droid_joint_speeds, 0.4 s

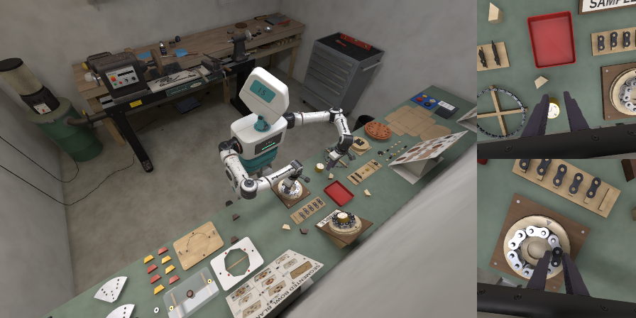R joints 97 13 -94 103 96 -86 74, 374 9 927, 0 0 -100, 28 -96 0, 27. L joints 101 63 -85 107 100 -102 46, 423 314 1007, 0 0 -100, 1 -100 0, 32. Torso joints 343. Base. Camera 757 -598 2095, -52 32 -79, 54 84 -1

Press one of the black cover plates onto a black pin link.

[0.00, 0.00, 0.00, 0.00, 0.00, 0.00, 0.00, 0.88, 0.00, 0.00, 0.00, 0.00, 0.00, 0.00, 0.00, 0.75, 0.000, 0.000, 0.000, 0.000]
